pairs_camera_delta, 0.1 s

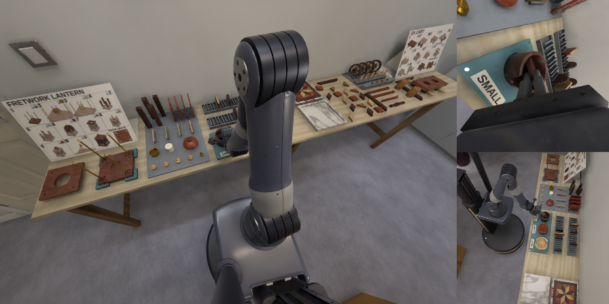R -21 -80 771, -24 -27 93, -21 -92 -32, 8. Base. Head -12 57. Camera 1486, 0 -54 -84

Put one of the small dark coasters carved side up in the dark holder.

position x=-1 y=+3 z=+5 grip=-8 | base forward=+0 left=+0 turn_left=+0.0
